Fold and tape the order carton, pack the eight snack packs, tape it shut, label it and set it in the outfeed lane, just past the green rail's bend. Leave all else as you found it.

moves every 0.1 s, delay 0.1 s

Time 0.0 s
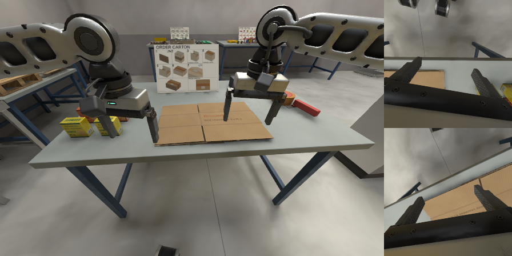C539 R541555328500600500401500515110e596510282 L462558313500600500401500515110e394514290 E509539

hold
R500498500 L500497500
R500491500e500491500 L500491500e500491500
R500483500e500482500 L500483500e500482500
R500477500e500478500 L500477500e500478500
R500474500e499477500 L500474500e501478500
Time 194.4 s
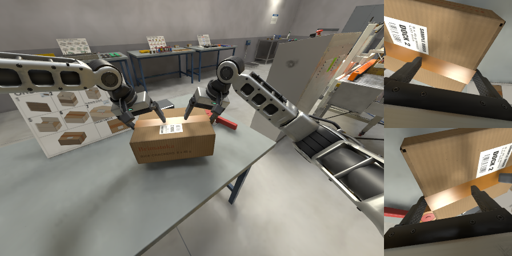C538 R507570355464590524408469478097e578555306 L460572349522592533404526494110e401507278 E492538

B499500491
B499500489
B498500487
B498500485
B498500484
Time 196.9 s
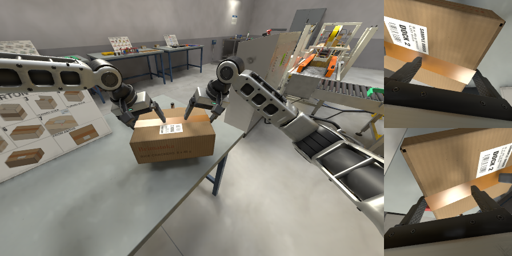C538 R507570355464590524408469478097e578555306 L460572349522592533404526494110e401507278 E492538

B498500484
B498500484
B499500484
B499500485
B499500487
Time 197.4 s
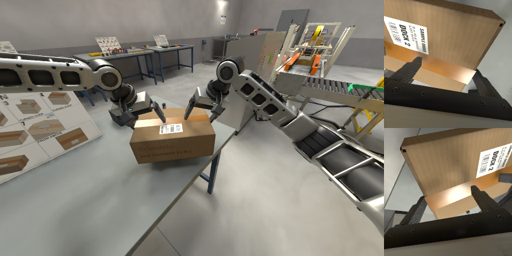C538 R507570356464590524408469478097e578555306 L460572350522592533403526494110e401507278 E492538

B498500490
B499500492
B499500494
hold
B500500499
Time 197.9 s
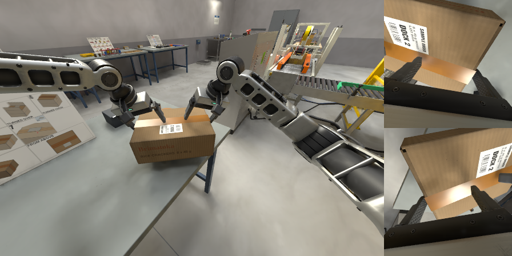C538 R507570355464590524408469478097e578555306 L460572349522592533403526494110e401507278 E492538

B500500497
B499500494
B499500491
B499500488
B498500486
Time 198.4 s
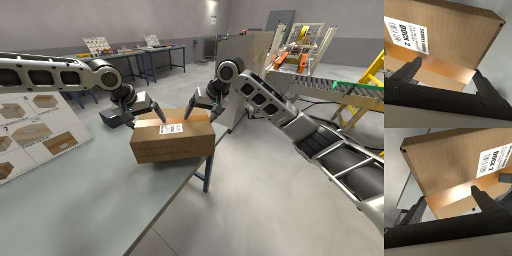C538 R507570356464590524408469478097e578555306 L460572350522592533404526494110e401507278 E492538

B498500484
B498500484
B498500484
B498500485
B498500487
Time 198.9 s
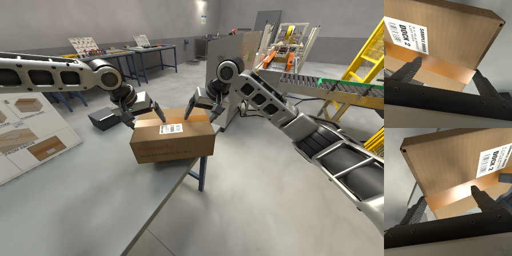C538 R507570355464590524408469478097e578555306 L460572349522592533404526494110e401507278 E492538

B499500489
B499500491
B500500494
hold
hold
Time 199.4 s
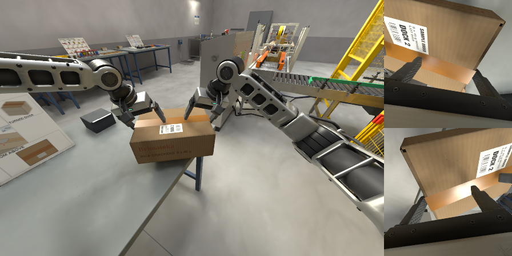C538 R507570356464590524408469478097e578555306 L460572350522592533403526494110e401507278 E492538

hold
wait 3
B500500499
B500500497
B499500494
B499500492
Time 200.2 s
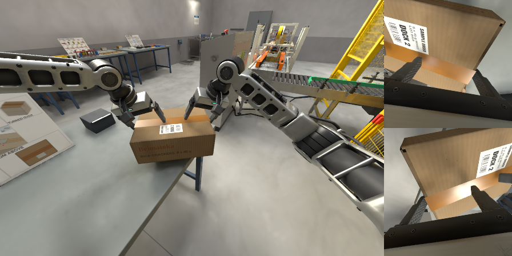C538 R507570356464590524408469478097e579555305 L460572350522592533404526494110e401507278 E492538

B499500490
B499500488
B498500486
B498500484
B498500483
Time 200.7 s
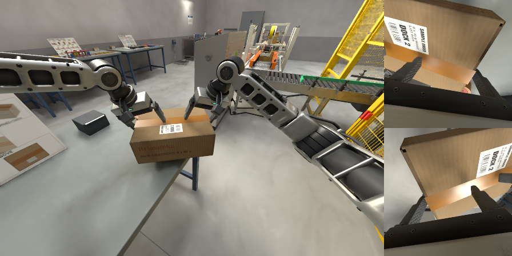C538 R507570355464590524408469478097e579555305 L460572349522592533404526494110e401507278 E492538

B498500483
B498500484
B498500484
B498500485
B498500487
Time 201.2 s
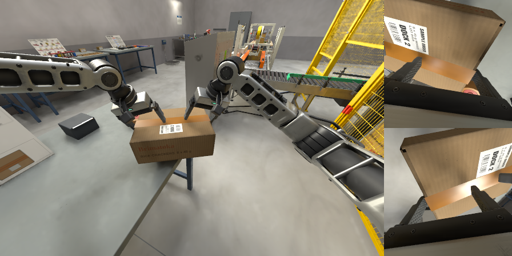C538 R507570356464590524408469478097e579555305 L460572350522592533404526494110e401507278 E492538

B499500489
B499500490
B499500492
B499500495
hold
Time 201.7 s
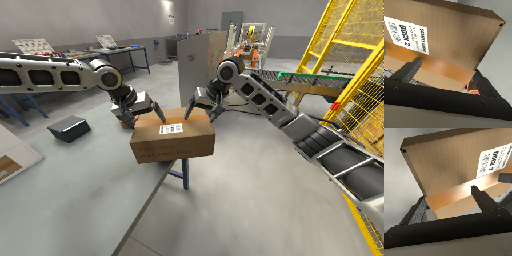C538 R507570355464590524408469478097e578555305 L460572349522592533403526494110e401507278 E492538

B500500499
B500500497
B500500494
B499500491
B499500489
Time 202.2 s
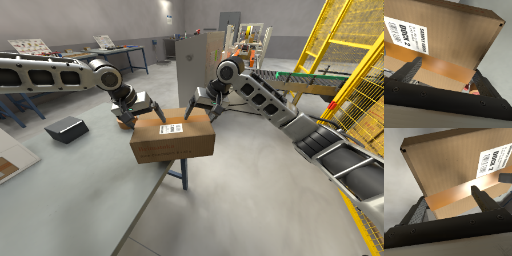C538 R507570356464590524408469478097e579555305 L460572350522592533404526494110e401507278 E492538

B498500487
B498500485
B498500484
B498500484
B498500484
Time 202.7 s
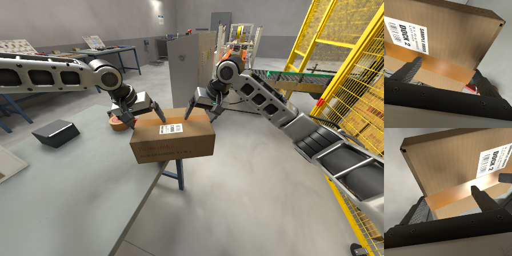C538 R507570356464590524408469478097e578555305 L460572350522592533404526494110e401507278 E492538

B498500484
B498500484
B498500485
B499500487
B499500489
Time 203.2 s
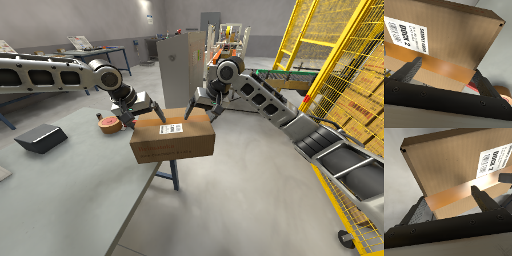C538 R507570355464590524408469478097e578555305 L460572350522592533403526494110e401507278 E492538

B499500491
B499500493
B500500496
hold
B500500498
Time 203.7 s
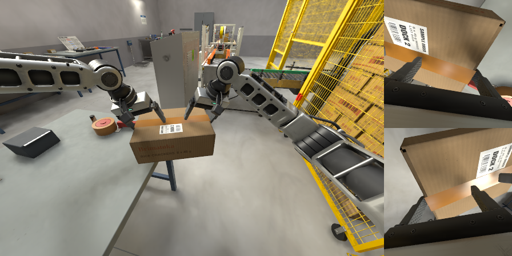C538 R507570356464590524408469478097e578555306 L460572350522592533403526494110e401507278 E492538

B499500496
B499500493
B499500491
B499500489
B498500487
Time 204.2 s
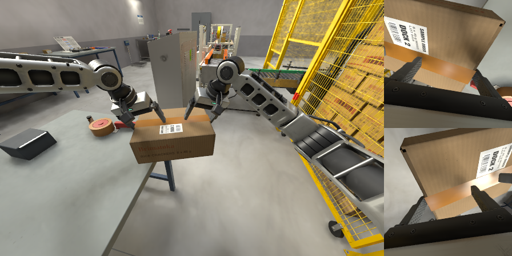C538 R507570355464590524408469478097e579555305 L460572349522592533404526494110e401507278 E492538

B498500485
B498500484
B498500484
B498500483
B498500483
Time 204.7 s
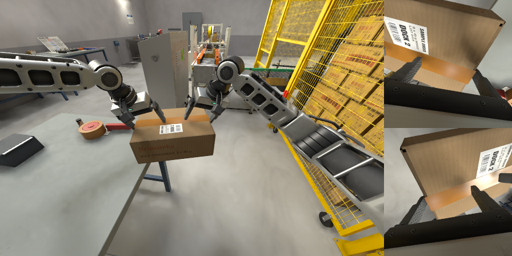C538 R507570355464590524408469478097e579555305 L460572349522592533404526494110e401507278 E492538

B498500484
B498500486
B499500488
B499500489
B499500491
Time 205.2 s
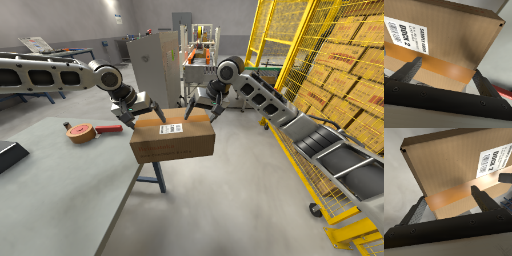C538 R507570356464590524408469478097e578555306 L460572350522592533403526494110e401507278 E492538

B499500493
hold
B500500499
B500500498
B499500495
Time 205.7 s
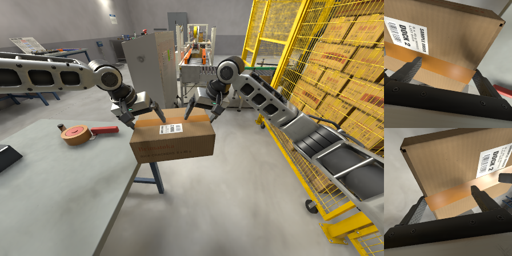C538 R507570355464590524408469478097e579555305 L460572349522592533404526494110e401507278 E492538

B499500493
B499500491
B499500489
B498500487
B498500485
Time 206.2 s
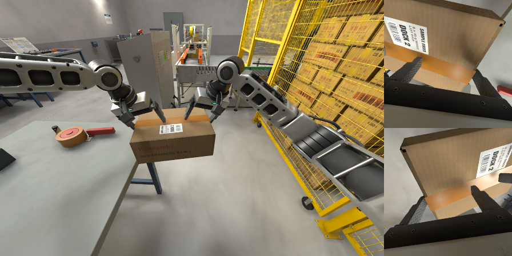C538 R507570355464590524408469478097e579555305 L460572349522592533404526494110e401507278 E492538

B498500484
B498500483
B498500483
B498501484
B498501485
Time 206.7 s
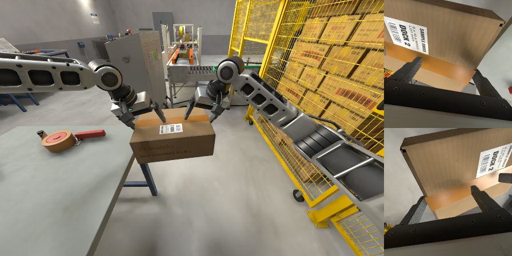C538 R507570356464590524408469478097e579555305 L460572350522592533404526494110e401507278 E492538

B499500486
B499499487
B499500489
B499500491
B499500494
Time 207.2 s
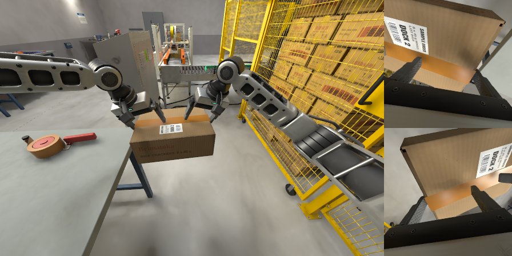C538 R507570355464590524408469478097e578555305 L460572349522592533403526494110e401507278 E492538

B499500497
hold
B500500498
B500500495
B499500492
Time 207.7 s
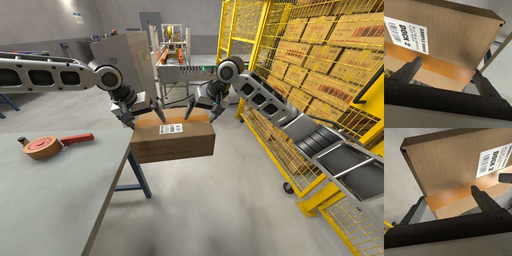C538 R507570356464590524408469478097e579555305 L460572350522592533404526494110e401507278 E492538

B499500490
B499500488
B498500487
B498500485
B498500484
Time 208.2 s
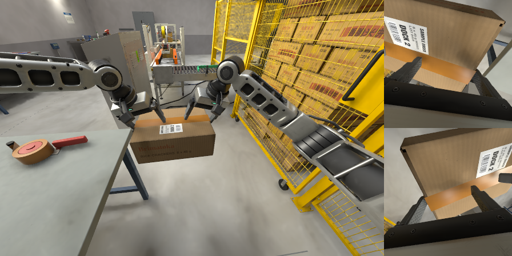C538 R507570355464590524408469478097e579555305 L460572349522592533404526494110e401507278 E492538

B498500484
B498500484
B498500484
B498500484
B499500486
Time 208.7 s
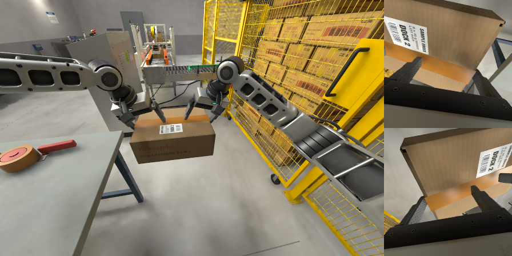C538 R507570356464590524408469478097e579555305 L460572350522592533404526494110e401507278 E492538

B499500488
B499500490
B499500491
B499500494
hold
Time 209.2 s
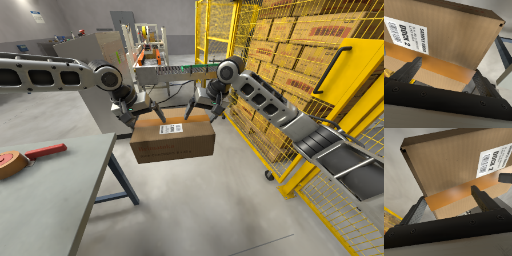C538 R507570356464590524408469478097e578555306 L460572350522592533403526494110e401507278 E492538

B500500499
B500500497
B499500493
B499500490
B498500487
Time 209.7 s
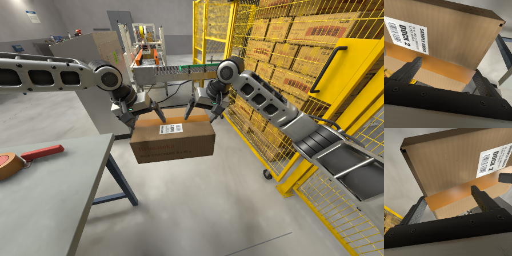C538 R507570355464590524408469478097e579555305 L460572349522592533404526494110e401507278 E492538

B498500486
B498500485
B498500484
B498500484
B499500486
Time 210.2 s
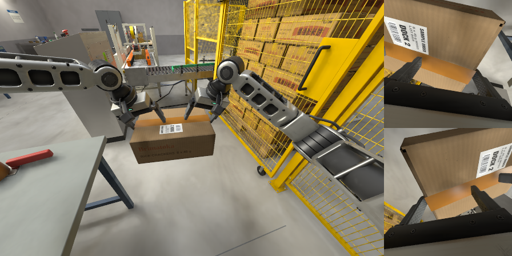C538 R507570355464590524408469478097e579555305 L460572349522592533404526494110e401507278 E492538

B499500488
B499500490
B499500493
hold
B504500499
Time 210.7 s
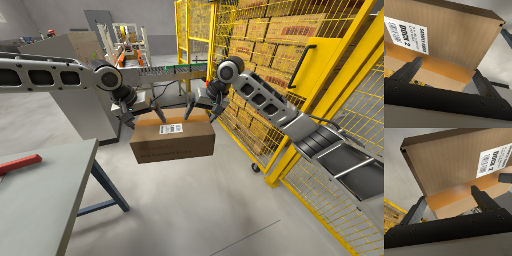C538 R507570356464590524408469478097e578555305 L460572350522592533403526494110e401507278 E492538

B512500500
B524500500
B535500500
B545500500
B552500500
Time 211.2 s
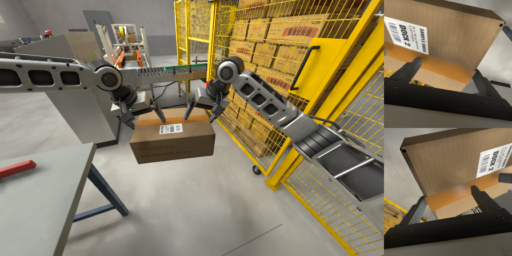C538 R507570356464590524408469478097e578555306 L460572350522592533403526494110e401507279 E492538

B558500500
B563500500
B565500500
B565500500
B563500500
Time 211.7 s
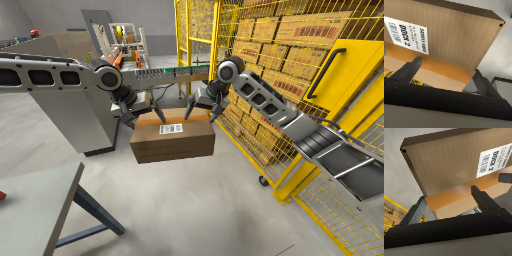C538 R507570355464590524408469478097e579555305 L460572349522592533404526494110e401507278 E492538

B560500500
B554500500
B547500500
B538500500
B528500500
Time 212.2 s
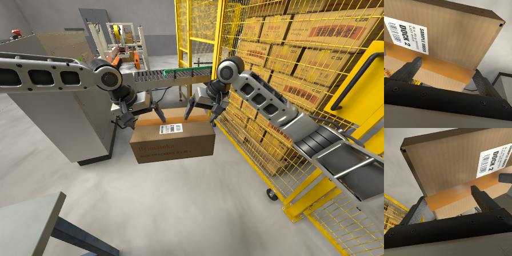C538 R507570355464590524408469478097e579555305 L460572349522592533404526494110e401507278 E492538

B517500500
B507500500
B507500500
B516500500
B528500500
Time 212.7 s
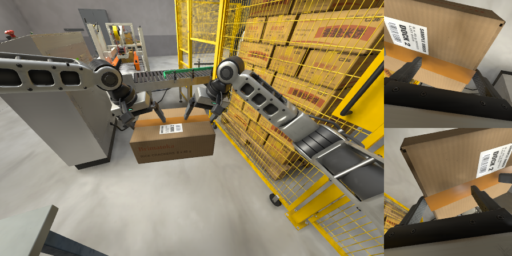C538 R507570356464590524408469478097e578555306 L460572350522592533404526494110e401507279 E492538

B539500500
B548500499
B556500499
B561500500
B564500500
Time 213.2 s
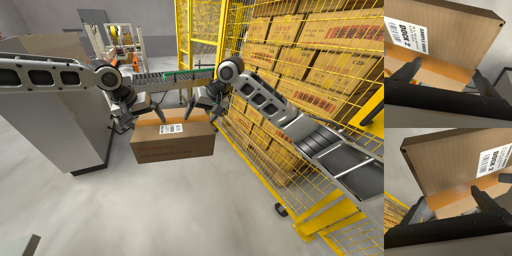C538 R507570356464590524408469478097e578555306 L460572350522592533403526494110e401507278 E492538

B566500500
B565500500
B562500500
B558500500
B551500500
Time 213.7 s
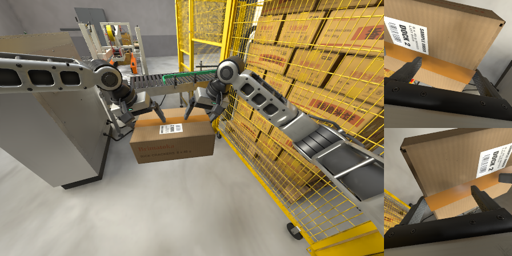C538 R507570355464590524408469478097e579555305 L460572349522592533404526494110e401507278 E492538

B543500500
B534500499
B524500500
B512500500
B506500500
